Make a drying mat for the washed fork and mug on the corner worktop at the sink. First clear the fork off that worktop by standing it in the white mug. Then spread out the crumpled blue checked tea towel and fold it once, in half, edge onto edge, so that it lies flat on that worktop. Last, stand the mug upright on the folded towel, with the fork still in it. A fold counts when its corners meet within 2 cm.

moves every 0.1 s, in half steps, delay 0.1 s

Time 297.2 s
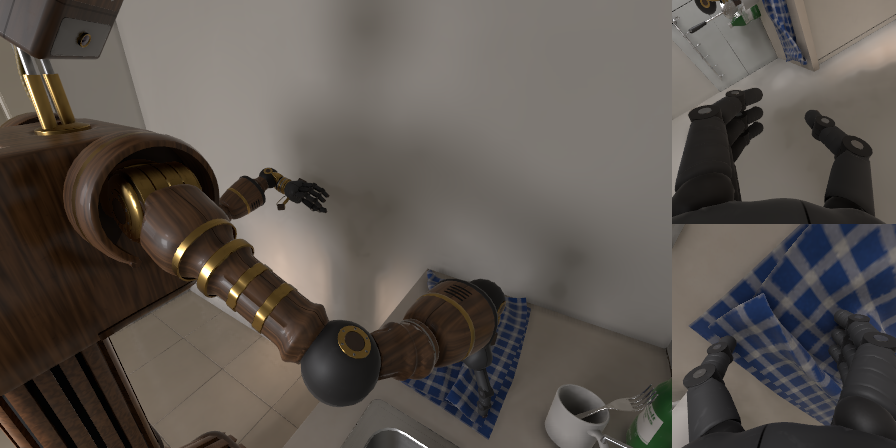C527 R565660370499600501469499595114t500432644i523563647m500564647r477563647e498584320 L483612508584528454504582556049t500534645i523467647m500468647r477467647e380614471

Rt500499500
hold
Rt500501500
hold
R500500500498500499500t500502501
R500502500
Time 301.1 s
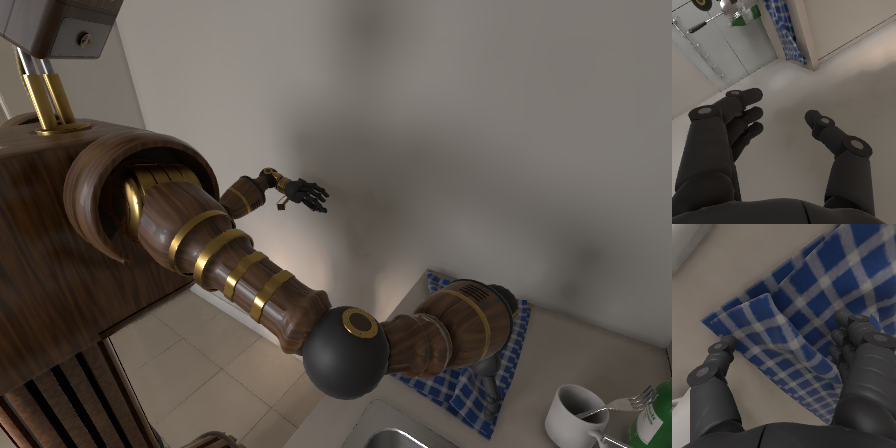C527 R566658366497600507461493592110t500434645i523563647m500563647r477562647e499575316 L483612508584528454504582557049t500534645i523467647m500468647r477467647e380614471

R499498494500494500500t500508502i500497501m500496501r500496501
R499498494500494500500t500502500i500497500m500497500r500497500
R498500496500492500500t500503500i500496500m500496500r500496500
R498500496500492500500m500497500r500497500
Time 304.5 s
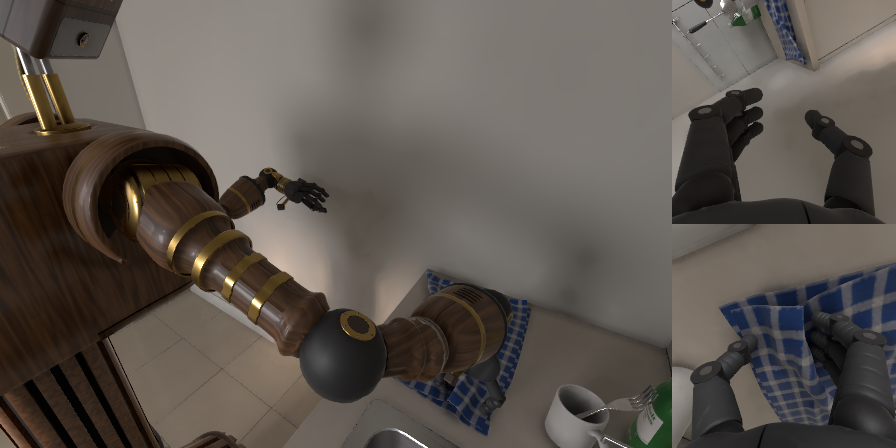C527 R564660363499600500433499574065t500458645i523540646m500541646r477540646e499574315 L483612508584528454504582557049t500534645i523467647m500468647r477467647e380614471

R493504502t500485500i500515500m500515500r500516500
R495504504500498500500t500491500i500508500m500508500r500508500
R495504504500498500500t500483499i500516499m500516499r500516499
R493504502500498500500t500489499i500510499m500509499r500509499
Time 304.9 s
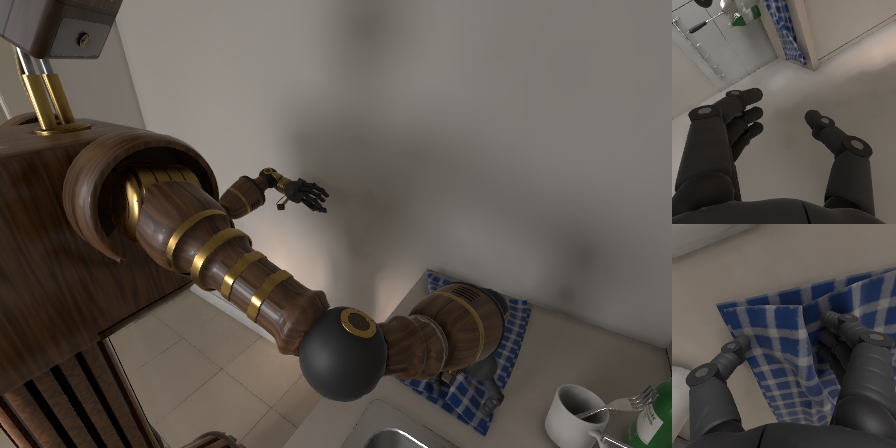C527 R563660363500600500432499573086t500448645i523551646m500552647r477552647e499574315 L483612508584528454504582557049t500534645i523467647m500468647r477467647e380614471

R493504502500498500500t500484498i500515498m500514498r500514498
R493502502500498500500t500490498i500508499m500503499r500505499
R496502502500498500500t500488498i500510499m500502501r500502501
R496502502i500500501m500497501r500497501
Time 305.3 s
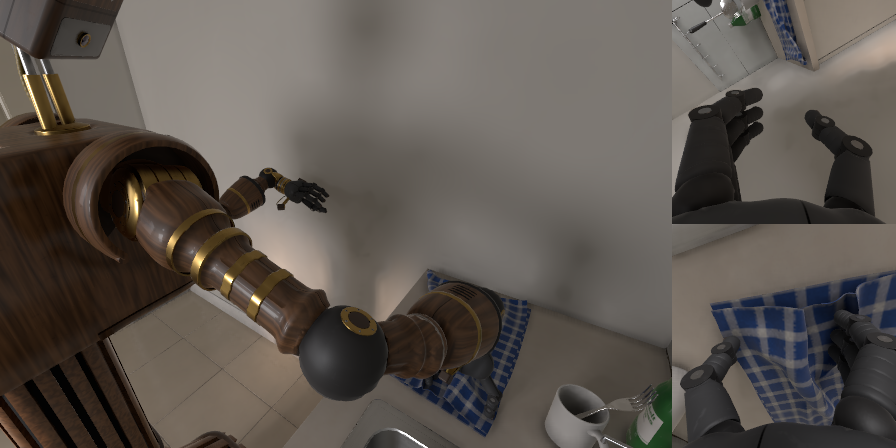C527 R562661364500600500430500572110t500435644i523565645m500563645r477563645e499573314 L483612508584528454504582556049t500534645i523467647m500468647r477467647e380614471

R495500504502498501500t500491498i500500501m500501501r500500501
R493500502t500495500i500497502r500502501
R495500504500498500500t500499502i500500501m500505501r500505501
R495500504t500503502m500505500r500506500
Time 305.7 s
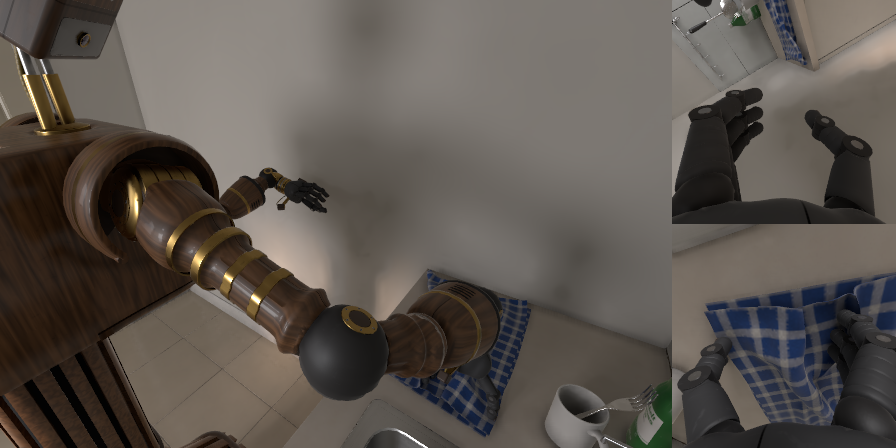C527 R561661365499600501429499571119t500427642i523566646m500563646r477563647e499572314 L483612508584528454504582557049t500534645i523467647m500468647r477467647e380614471

R493502502498498499500t500503502i500503500m500506500r500507500
R493502502i500504500m500505499r500507499
R493502502t500499501i500506500m500507499r500508499
R495502504500498500500t500499501
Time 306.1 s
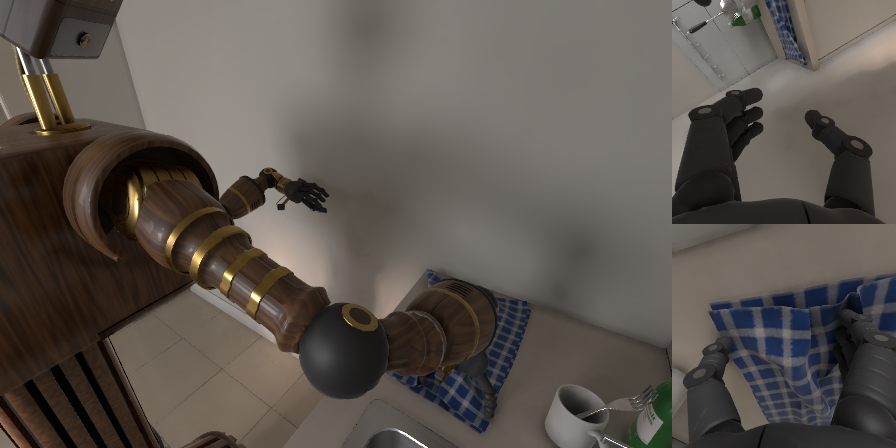C527 R560661366500600500429500570123t500429644i523569646m500569646r477571647e499571314 L483612508584528454504582557049t500534645i523467647m500468647r477467647e380614471

R495502504t500496501i500506500m500506500r500507499
R496502502t500496501i500505500m500502501r500502500
R497502500t500497500m500499501r500499501
Rt500499500r500496501
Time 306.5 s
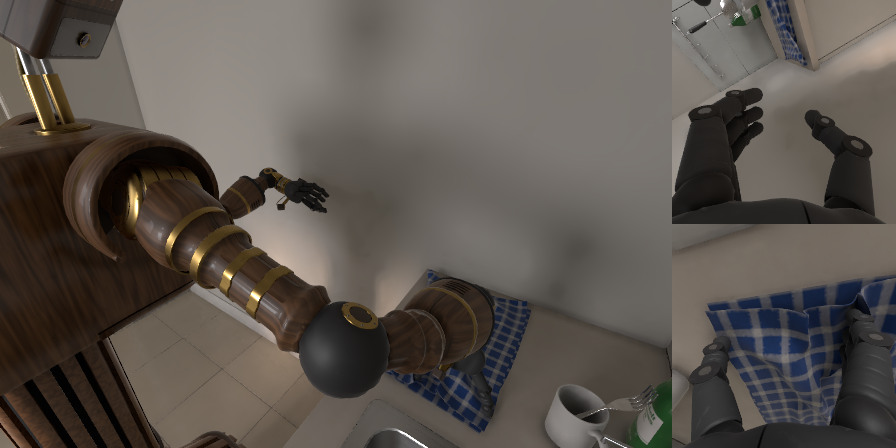C527 R559661366500600500428500569126t500424645i523577646m500576646r477577646e499571314 L483612508584528454504582556049t500534645i523467647m500468647r477467647e380614471

Ri500499500
Rt500501500
Ri500498500
Ri500498500
Rt500502501i500498500
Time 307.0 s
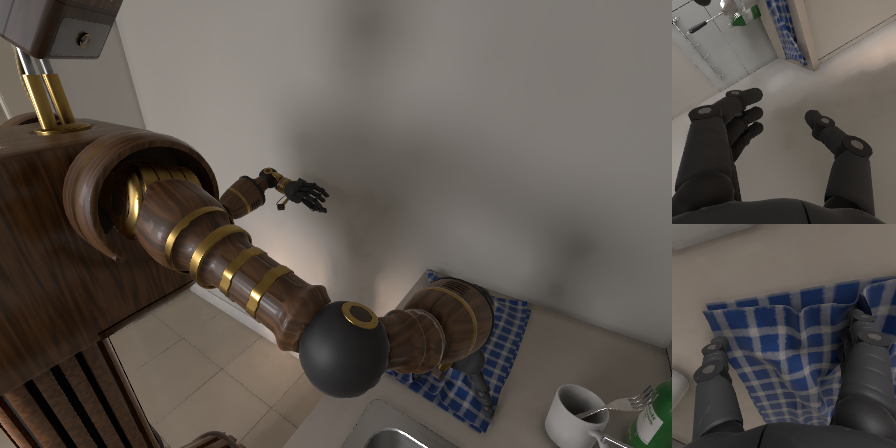C527 R559661366500600500428500569126t500423644i523576646m500574647r477574646e499571314 L483612508584528454504582556049t500534645i523467647m500468647r477467647e380614471

R498494499502498504500i500498500m500499500
R500484500504498505500t500504501i500496501m500497500r500497500
R508482506505500504500t500508503i500496502m500497501r500496502
R512484514505500504500t500515505i500492503m500493503r500492503
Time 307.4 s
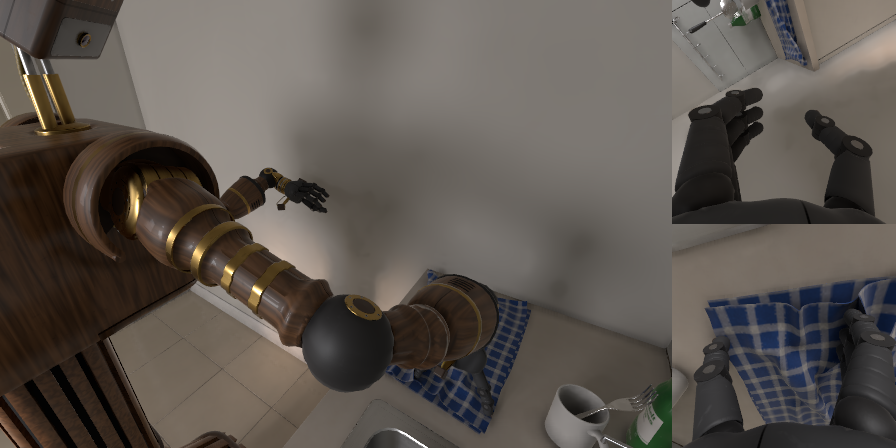C527 R560658367498600502428497569126t500427646i523572647m500571647r477572647e500568314 L483612508584528454504582557049t500534645i523467647m500468647r477467647e380614471

R514490518t500523505i500488503m500489503r500488503
R513496519t500500498i500498499m500497499r500498499
R513500519500498500500t500495496i500501498m500501498r500501498
R515500521t500491495i500502497m500502497r500503497
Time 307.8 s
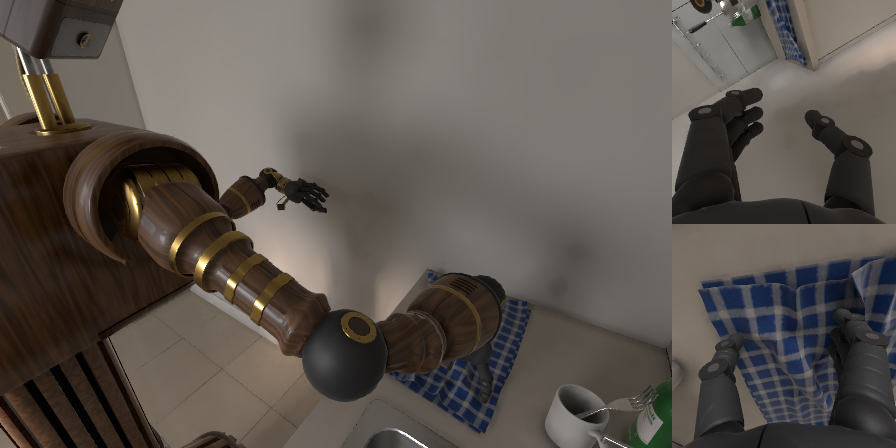C527 R563657371496600504427495568111t500436648i523566648m500565648r477565648e499579318 L483612508584528454504582557049t500534645i523467647m500468647r477467647e380614471

R516500519500498500500t500497498i500499499m500499499r500499499
R513500519t500502500i500499500m500499500r500499500
R513500519500498500500t500512502i500494501m500494501r500494501
R514498518500498500500t500505500i500496500m500496500r500496500
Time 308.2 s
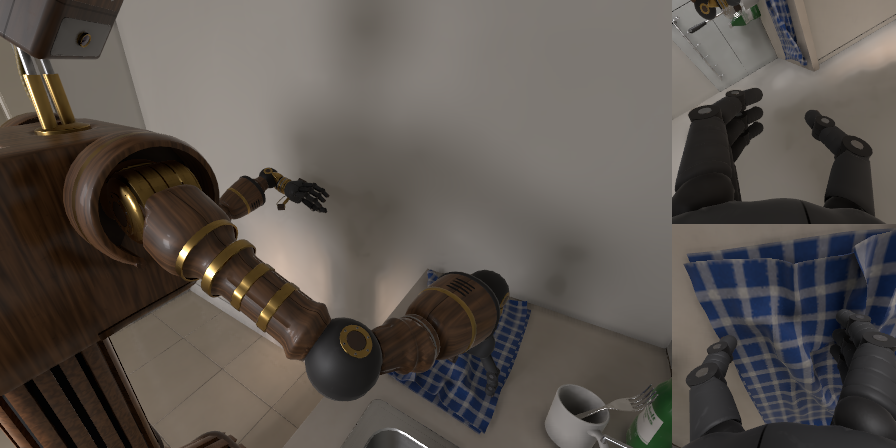C527 R566657376495600504426494567111t500435646i523565647m500564647r477565647e499587325 L483612508584528454504582557049t500534645i523467647m500468647r477467647e380614471

R514498518500498500500t500502499
R513500519500498500500t500499498i500497499m500498499r500498499
R513500519500498500500i500497499m500497499r500497499
R513500519500498500500t500501500i500496500m500496500r500496500
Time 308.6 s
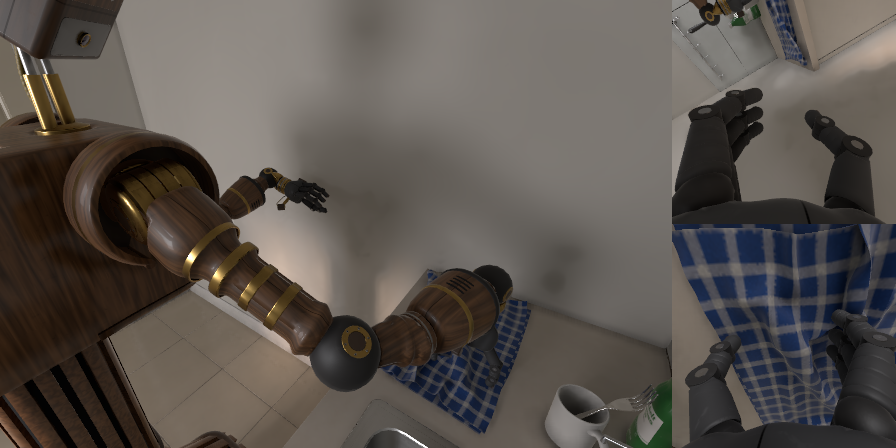C527 R569657380495600504425494566103t500438645i523559647m500559647r477560647e500592332 L483612508584528454504582557049t500534645i523467647m500468647r477467647e380614471

R513500519500498500500t500503500i500495500m500495500r500495500
R515500521500498500500t500504500i500495500m500495500r500495500
R514502518500498497500t500504500i500495500m500495500
R511508518498498496500t500503500r500497500
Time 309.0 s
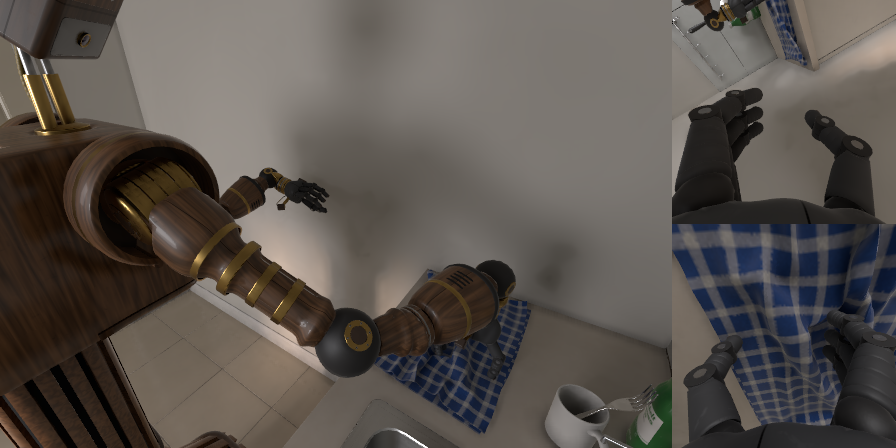C527 R572657384495600504424494565095t500441645i523554646m500554647r477554647e501595340 L483612508584528454504582557049t500534645i523467647m500468647r477467647e380614471

R508512513496498495500t500503500r500498500
R502514504496498495500t500504500
R500512500496500495500t500502500i500498500m500498500r500498500
R497508500t500505500i500496500m500496500r500497500
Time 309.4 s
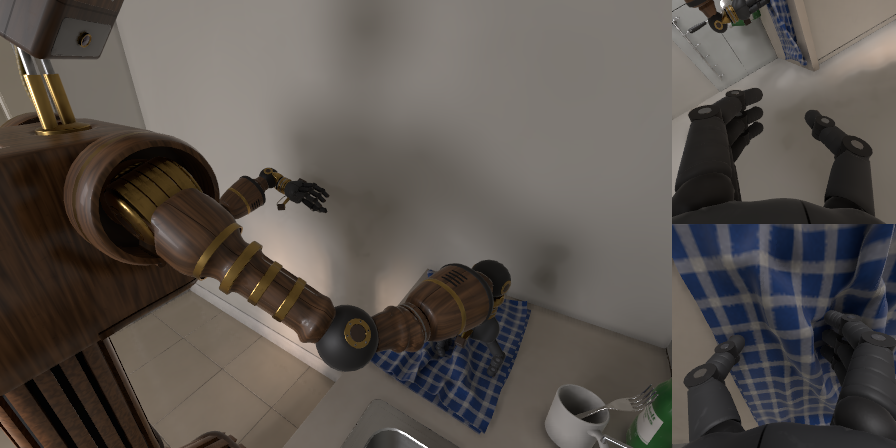C527 R574660386499600501423498564090t500444645i523553647m500552647r477553647e500598343 L483612508584528454504582556049t500534645i523467647m500468647r477467647e380614471

R496504502498500499500t500504500i500497500m500498500r500498500
R496504502t500501500i500502500m500502500r500502500
R496502502t500497500i500506500m500506500r500506500
R495502504t500498500i500505500m500505500r500504500
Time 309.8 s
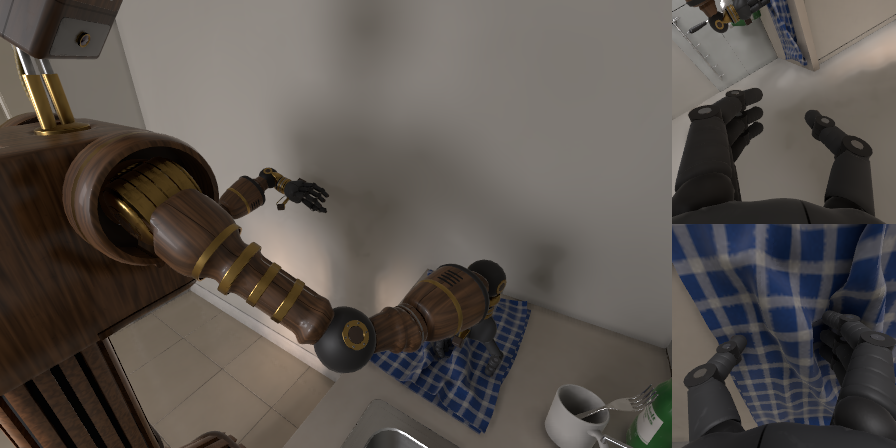C527 R573660386499600500423499564089t500445645i523552647m500552647r477553647e500598343 L483612508584528454504582556049t500534645i523467647m500468647r477467647e380614471

R495502504t500493500i500509500m500509500r500508500
R495502504t500496500i500505500m500505500r500504500
R495502504t500491499i500510499m500510499r500510499
R495502504500502500500t500494500i500505500m500504500r500503500
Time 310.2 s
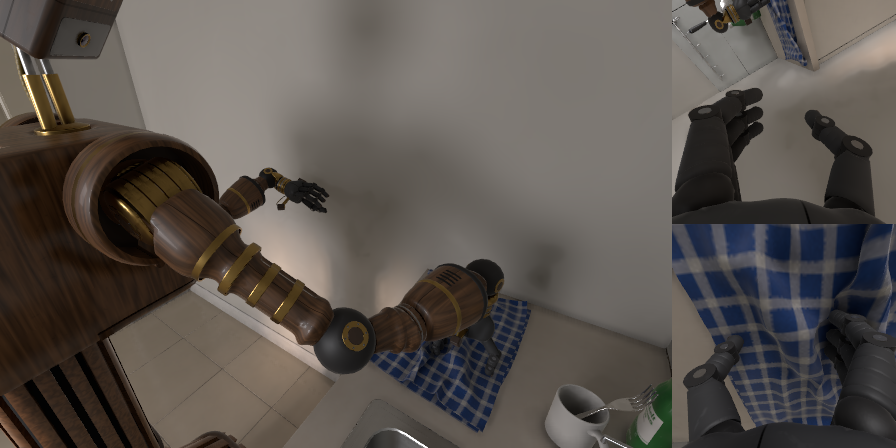C527 R572660387499600500423499564102t500440645i523559647m500559647r477559647e499598342 L483612508584528454504582557049t500534645i523467647m500468647r477467647e380614471

R495502504t500490499i500510499m500506500r500506500
R496502502t500494499i500502500m500500501r500500501
R496502502t500490498i500503500m500504500r500504500
R496502502i500499501m500502500r500502500
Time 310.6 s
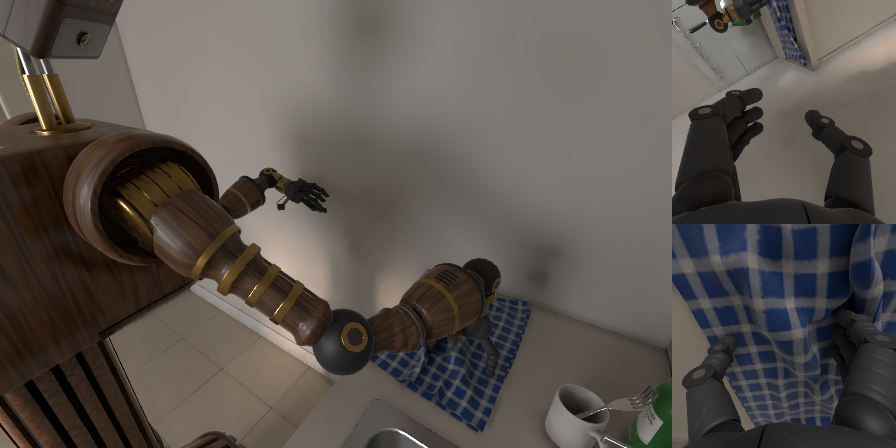C527 R571661388500600500424499565113t500432644i523566646m500563647r477563647e499599342 L483612508584528454504582557049t500534645i523467647m500468647r477467647e380614471

R495502504t500491498i500503500m500507499r500507499
R495502504t500497500i500501500m500505499
R495500504t500497500i500505500m500509499r500510499
R495500504t500500501i500505500m500507499r500508499
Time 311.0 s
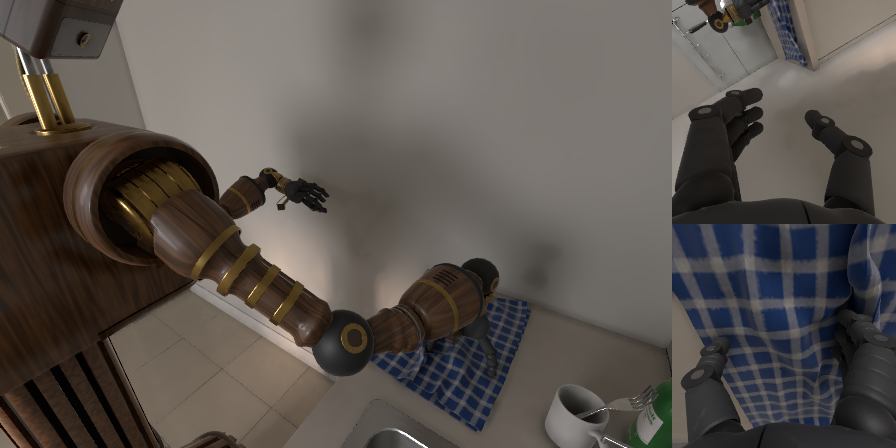C527 R570661389499600501424499565126t500425643i523568646m500570646r477570646e499599342 L483612508584528454504582557049t500534645i523467647m500468647r477467647e380614471

Rt500502502m500504500r500504500
Rt500504503m500499501r500498501
Rt500505503m500497501
Rt500506503
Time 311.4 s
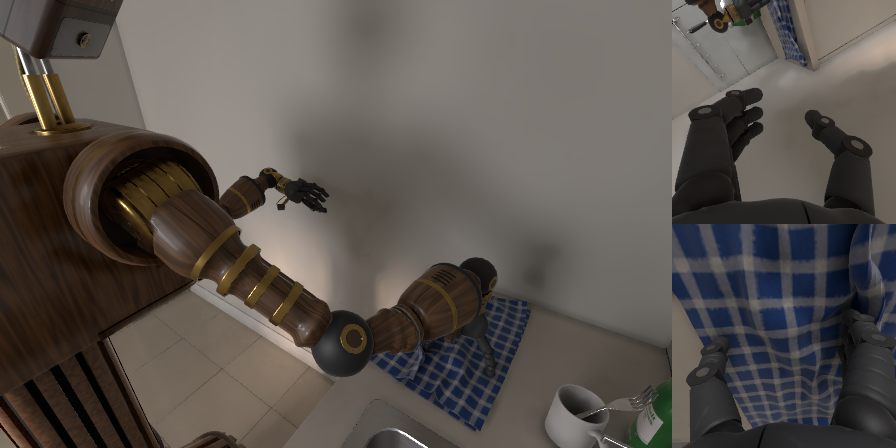C527 R570661389499600500424499565126t500425644i523572647m500573646r477573646e499599342 L483612508584528454504582557049t500534645i523467647m500468647r477467647e380614471

Rr500498500
Rt500505502i500499500m500499500
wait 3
R496486502502500504500t500504501i500498500m500497500r500497500
R495470504504500505500i500497501m500497501r500497501
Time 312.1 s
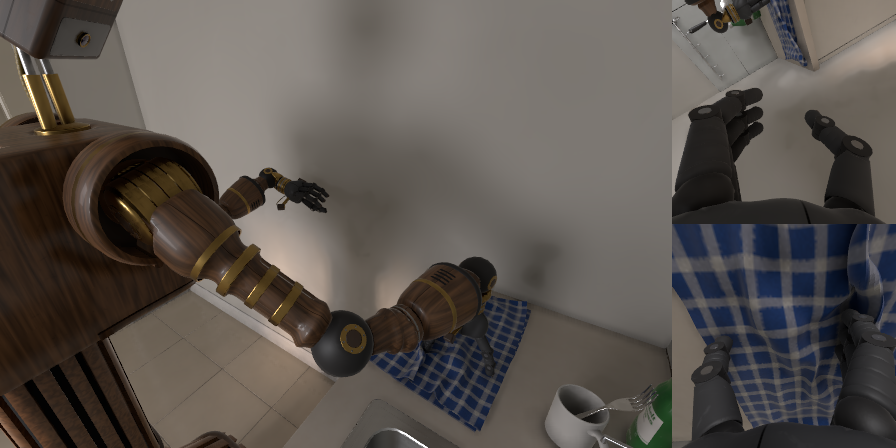C527 R570660389499600500424500565125t500428646i523571647m500571647r477571646e499599342 L483612508584528454504582557049t500534645i523467647m500468647r477467647e380614471

R498464503505500504500t500512503i500493502m500493502r500492502
R495466504505500506500t500514503i500492502m500492502r500492502
R495470504504500505500t500499498i500499499m500499499r500498499
R495476504503500502500t500496497i500499499m500499499r500499499
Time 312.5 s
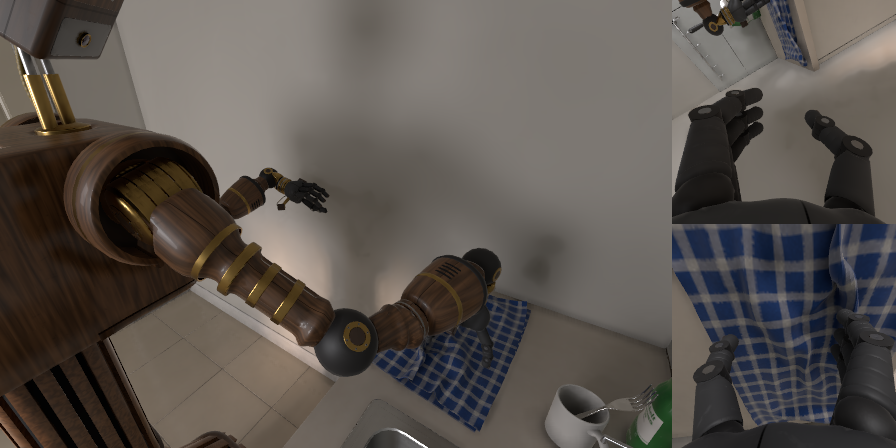C527 R569653390496600503424495565107t500439648i523564648m500564648r477563648e500596340 L483612508584528454504582557049t500534645i523467647m500468647r477467647e380614471

R492484504503500502500t500495496i500500498m500500498r500499498
R490490503t500500498i500497499m500497499r500497499
R486494505500502503500t500503499i500496499m500497499r500496499
R485498507t500505500i500495500m500496500r500495500
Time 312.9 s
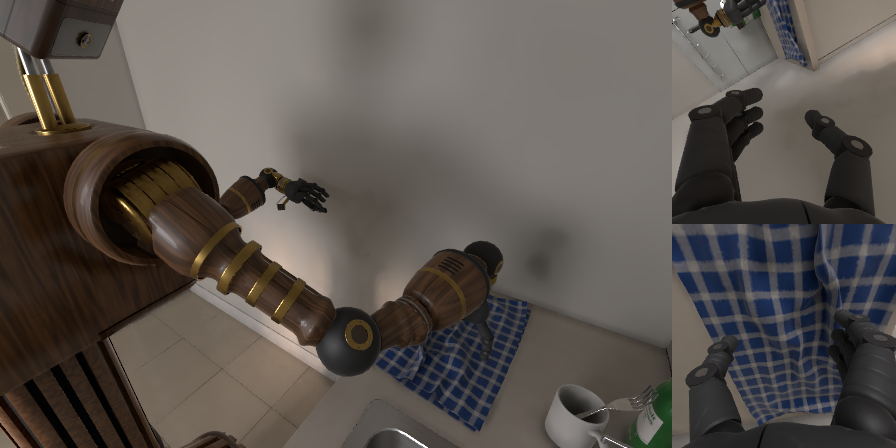C527 R567650391494600505424493565109t500435645i523562647m500562647r477561646e501594338 L483612508584528454504582557049t500534645i523467647m500468647r477467647e380614471

R482500507t500504500i500495500m500495500r500494500
R480500507502500501500t500507500i500494500m500495500r500494500
R480500507t500504500i500495500m500495500r500495500
R480498507502502501500t500506500i500495500m500495500r500494500
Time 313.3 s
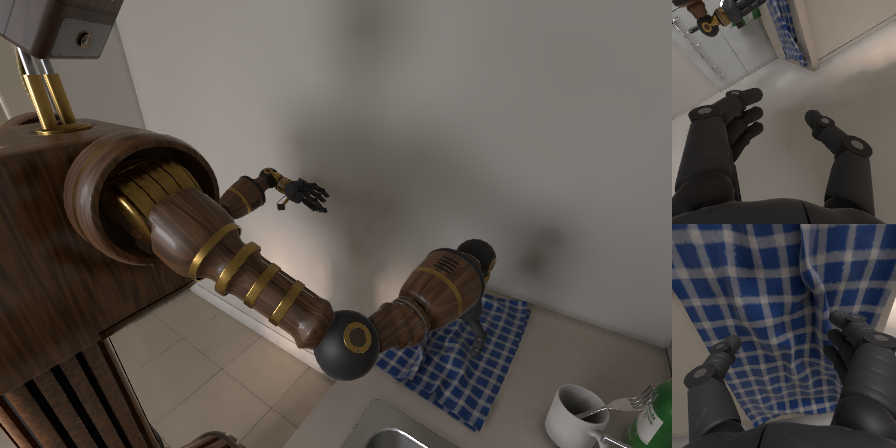C527 R563650393493600505425492565099t500441645i523556646m500557647r477555646e500595336 L483612508584528454504582556049t500534645i523467647m500468647r477467647e380614471

R480498507t500507500i500494500m500495500
R480498507t500506500m500495500r500494500
R480500507t500507500i500494500m500495500
R481500509502502501500i500494500m500495500r500494500
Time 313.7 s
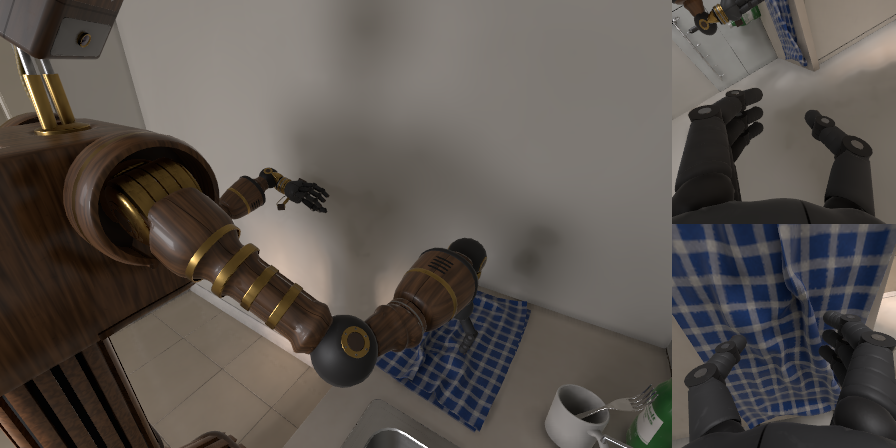C527 R558650395493600506425491566087t500447645i523550646m500552646r477549646e499595333 L483612508584528454504582556049t500534645i523467647m500468647r477467647e380614471

R481500509t500503500m500495500
R482500507t500505500i500495500m500495500r500495500
R484498505502500501500t500502499i500496500m500495500
R486498505500502503500t500506499i500495500m500495500r500495500
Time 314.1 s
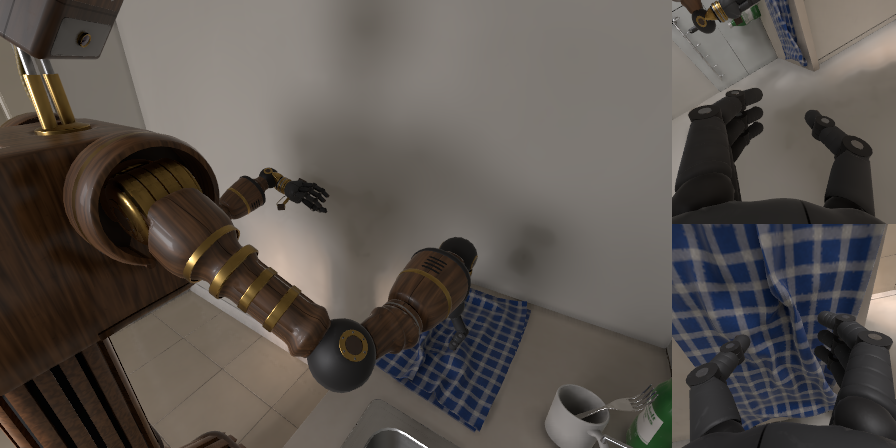C527 R554650397493600507426490566077t500451645i523545646m500546646r477544646e498594332 L483612508584528454504582557049t500534645i523467647m500468647r477467647e380614471

R489502505t500503500i500495500m500495500
R491506506t500507500i500495500m500495500r500495500
R494512505t500505500i500495500m500495500r500495500
R495518504500500497500t500505500m500495500
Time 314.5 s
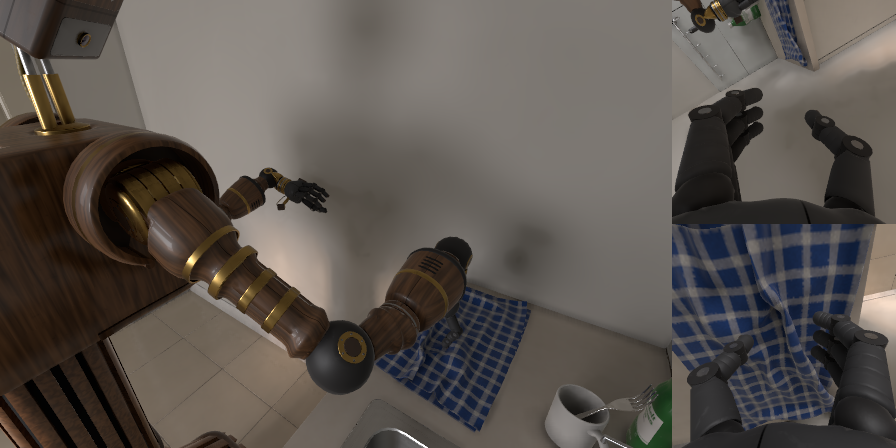C527 R552651398492599507426489567067t500456645i523539646m500541646r477539646e497596332 L483612508584528454504582557049t500534645i523467647m500468647r477467647e380614471

R496522502496500495500t500505500
R497526500495500494500t500505500i500497500r500498500
R499526502495500494500t500511499i500494500m500495500r500494500
R499526502495500494500t500502500i500499500m500499500r500499500
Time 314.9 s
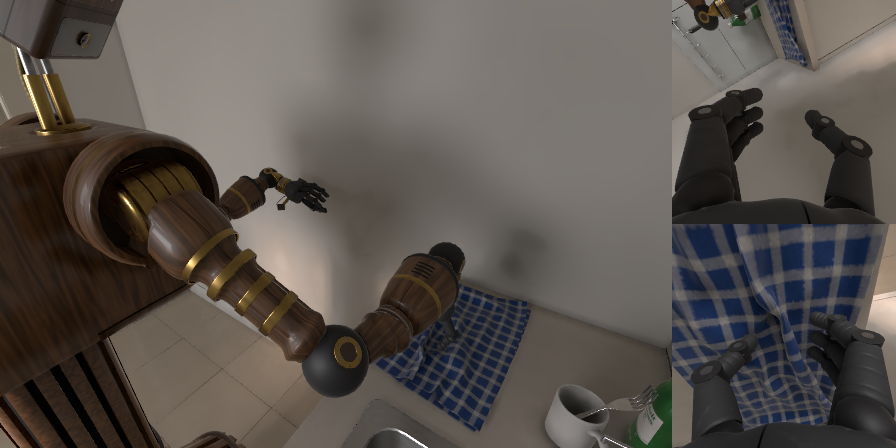C527 R552656398495600504426494567058t500461645i523536646m500537646r477536646e495600334 L483612508584528454504582557049t500534645i523467647m500468647r477467647e380614471

R500522500496500495500i500501500r500501500
R498516499497500498500i500503500
R498508499497500498500m500501500
Rt500498500
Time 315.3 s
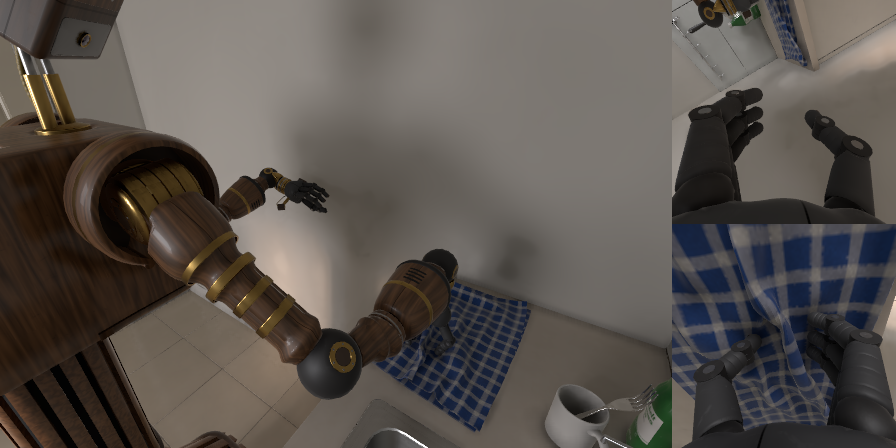C527 R552660398498600501426498567054t500464645i523535646m500536646r477535646e493603336 L483612508584528454504582557049t500534645i523467647m500468647r477467647e380614471

hold
Rt500497500
Rt500495500i500503500m500504500r500504500
R499504502t500495500i500504500
R496504502t500493501i500506501m500506501r500506501
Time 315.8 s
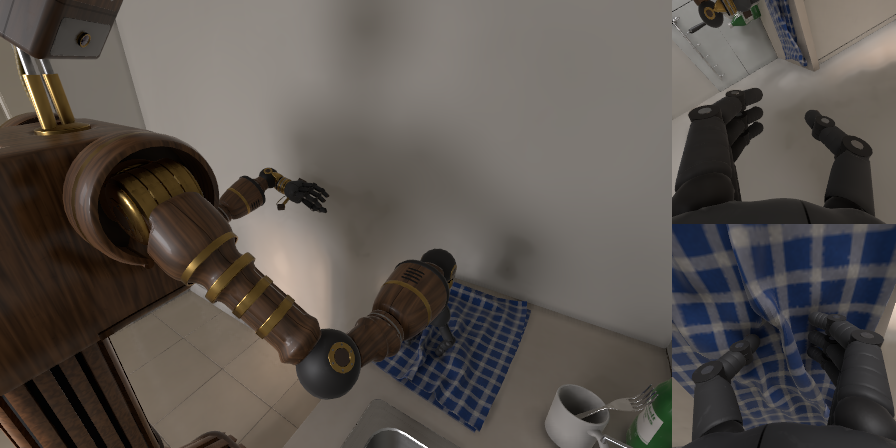C527 R552660398499600500426499567058t500461644i523537646m500537646r477537646e493603336 L483612508584528454504582557049t500534645i523467647m500468647r477467647e380614471

R495502504t500492501i500507501m500507501r500507501
R494502505t500492501i500507500m500507500r500508501
R494504505t500492500i500508500m500508500r500509500
R495504504t500491499i500509499m500509499r500510499
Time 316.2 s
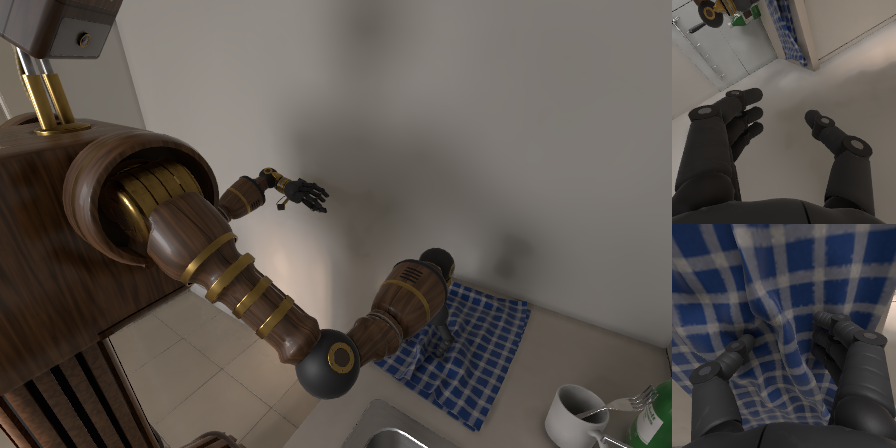C527 R551660399499600501426499567071t500454645i523543647m500543647r477542647e493603336 L483612508584528454504582557049t500534645i523467647m500468647r477467647e380614471

R495504504500498500500t500492499i500509499m500509499r500510499
R495504504t500490499i500509499m500509499r500511499
R493502502t500492500i500507500m500507500
R493502502t500491500i500508500m500507500r500509500
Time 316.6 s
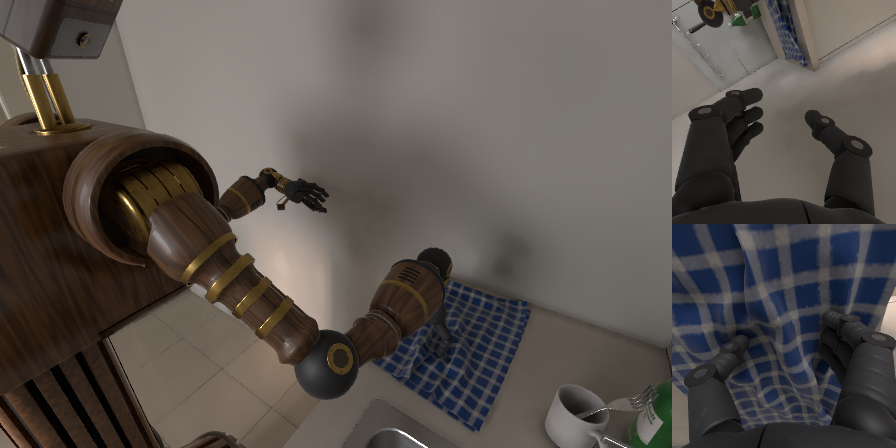C527 R550661400499600501426499567089t500446644i523553646m500553646r477553646e492604336 L483612508584528454504582557049t500534645i523467647m500468647r477467647e380614471

R495502504t500494500i500505500r500506500
R495502504t500493500i500506500m500506500r500506500
R495502504r500503500
R496502502t500494500i500505500
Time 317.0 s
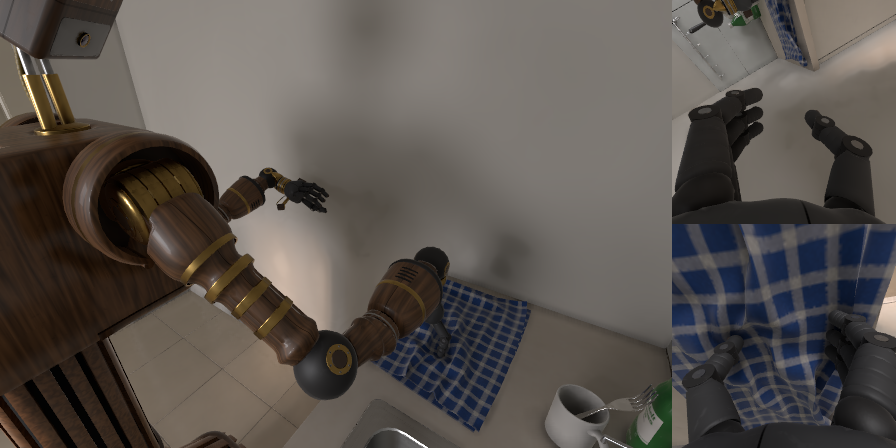C527 R549661401499600500425499567101t500440645i523559646m500559646r477559646e492605336 L483612508584528454504582557049t500534645i523467647m500468647r477467647e380614471

R496502502r500498501
R495502504t500494499i500504499m500502500r500499500
R495502504t500496499m500501500
R495502504t500495499i500505499m500502500r500503500
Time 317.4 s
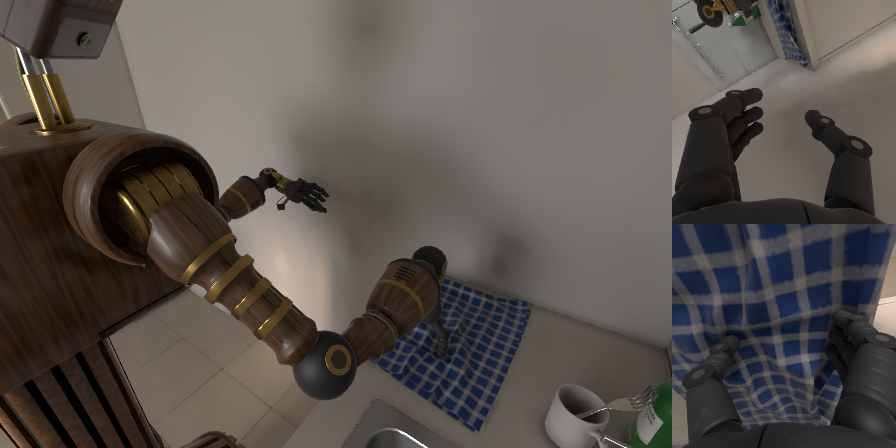C527 R548661402499600500425499567107t500436644i523562646m500560646r477558646e492605337 L483612508584528454504582557049t500534645i523467647m500468647r477467647e380614471

R495502504i500504500m500502500r500505500
R495502504t500495499i500506500m500504500r500507500
R495502504t500495500i500505500m500505500r500507500
R492500504t500495500i500505500m500505500r500508500
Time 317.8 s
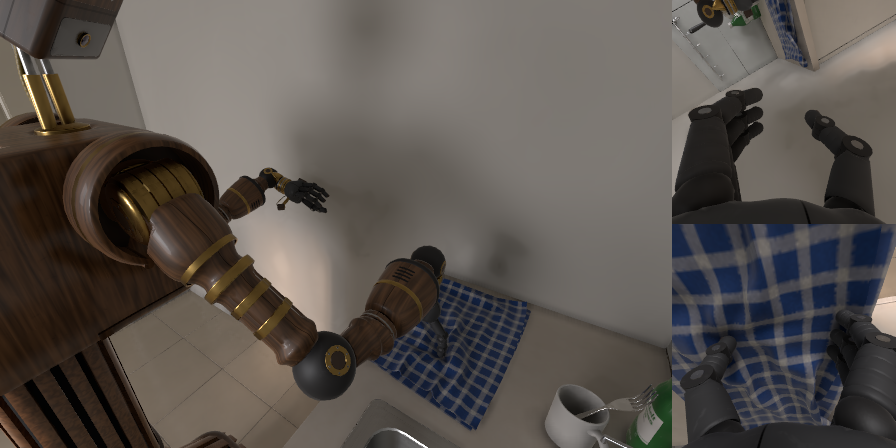C527 R547661402499600501426499567114t500432644i523566646m500564646r477563647e491606337 L483612508584528454504582557049t500534645i523467647m500468647r477467647e380614471

R492500504t500495500i500505500m500504500r500508499
R495502504t500496500i500505500m500503500r500507499
R495502504t500496500i500504500m500503500r500506499
R495500504i500504500m500505500r500507499
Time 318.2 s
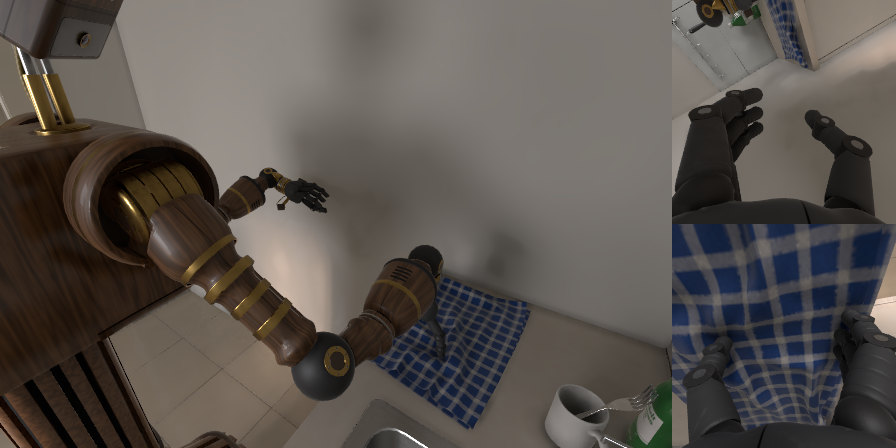C527 R546661403499600501425499567122t500427644i523572646m500567647r477571646e491606337 L483612508584528454504582557049t500534645i523467647m500468647r477467647e380614471

R495502504i500504500m500506500r500506499
R495502504t500500501m500505500r500502500
Rt500502501i500501500m500504500r500497501
Ri500499500r500495501
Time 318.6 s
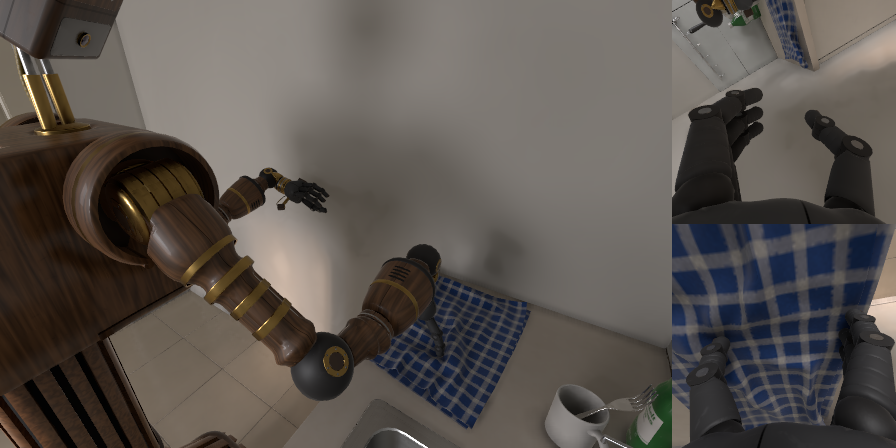C527 R545661404499600501425499567126t500425644i523575646m500573647r477575646e491607338 L483612508584528454504582557049t500534645i523467647m500468647r477467647e380614471

Rt500503501i500498500r500496501
R500502500t500503502i500498500m500500499r500497501
Rt500503502i500498501m500499500
Ri500497501
Rm500499500r500498501
R500502500500498500500t500503501m500498500r500498501
R501502498r500497501
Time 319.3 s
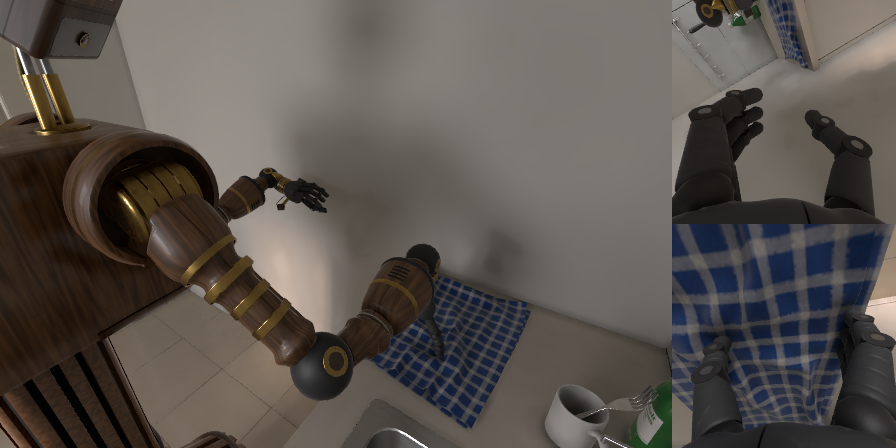C527 R545660404499600500425499566126t500426645i523572647m500572647r477572646e491607338 L483612508584528454504582557049t500534645i523467647m500468647r477467647e380614471

R504502495t500507502i500497501m500497501r500496501
R505502489500498500500t500508502i500496501m500496501r500495501
R506504485500496500500t500506502m500497501
R509504481500494500500t500503501
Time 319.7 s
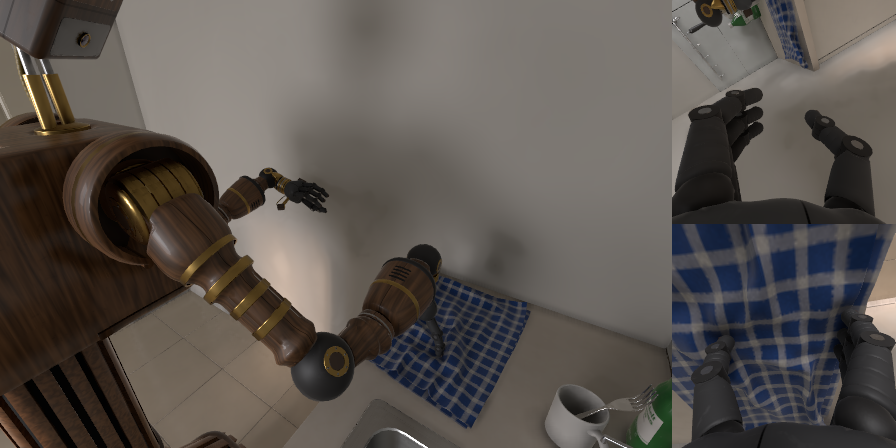C527 R546660402500600500424500565120t500432647i523570647m500569647r477569647e491605336 L483612508584528454504582556049t500534645i523467647m500468647r477467647e380614471

R511504478500494500500i500499500r500499500
R512504477499494502500t500499499m500501500
R511504475499494502500t500498499
R512504477500492500500
